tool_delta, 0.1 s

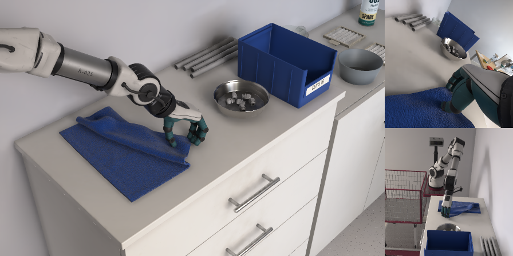R -27 816 988, -1 100 -1, 86 1 51, 35, tips 15 21 124, 21 72 125, 4 71 125, -13 71 122. Camera 1783, 0 62 78, 100 0 0

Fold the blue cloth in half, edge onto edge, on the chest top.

R500500501500500500493t500504500i500496500m500495500r500495500
